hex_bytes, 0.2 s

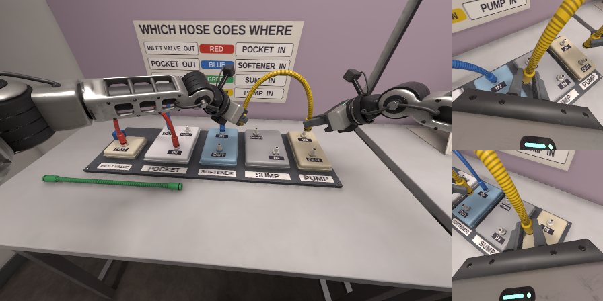R 260 262 463, -41 61 68, 80 -11 59, 19. L 48 260 487, 53 62 58, 68 10 -73, 20. Base. Head 0 39. Camera 1263, 0 63 78, 100 0 0

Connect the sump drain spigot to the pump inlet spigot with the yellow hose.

82699F8967E48AB905FFF92E8309C481E8AF702FFF800800800800800
